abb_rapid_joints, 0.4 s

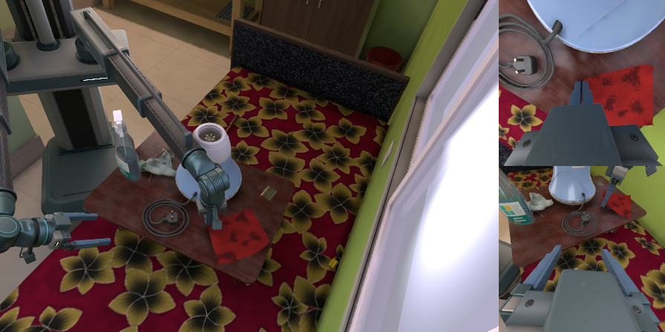R joints -8 217 236 51 -98 -96, 841 124 341, -24 75 -62, 96 30 -1, 80. L joints 18 230 232 -3 -98 162, 839 435 252, -14 0 -99, -1 100 1, 2. Torso joints 541. Camera 1436 264 1245, -60 28 -75, 31 94 10
T_ROB_R: MoveAbsJ [-7.7,217.2,236.4,51.5,-97.6,-95.6], vmax, fine, tool0;
T_ROB_R: g_MoveTo 80.0;
T_ROB_L: MoveAbsJ [17.8,229.7,232.0,-2.8,-97.6,162.5], vmax, fine, tool0;
T_ROB_L: g_MoveTo 1.6;
Set_torso [540.6];

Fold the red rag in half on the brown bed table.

T_ROB_R: MoveAbsJ [-7.7,217.2,236.4,51.4,-97.6,-95.6], vmax, fine, tool0;
T_ROB_L: g_MoveTo 0.3;
Set_torso [549.2];
